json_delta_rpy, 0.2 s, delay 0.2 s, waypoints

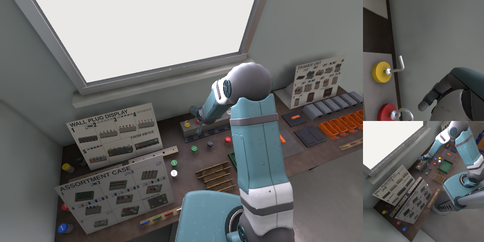R 594 211 154, 43 -28 -86, 55 84 0, 14, tips 15 26 124, 15 68 125, 6 43 74. Base. Camera 11 189 910, 56 12 -82, 21 -98 0

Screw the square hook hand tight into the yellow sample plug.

{"arm": {"position": {"x": -1.0, "y": 0.0, "z": 13.9}, "rotation": {"roll": 0.1, "pitch": 0.1, "yaw": 0.1}, "thumb": {"thumb_x": -0.1, "thumb_y": 0.4, "thumb_z": 0.1}, "index": {"index_x": -0.1, "index_y": 0.4, "index_z": 0.0}, "middle": {"middle_x": -0.4, "middle_y": 0.5, "middle_z": -0.3}}, "base": {"forward": -0.7, "left": 0.0, "turn_left": 0.1}}
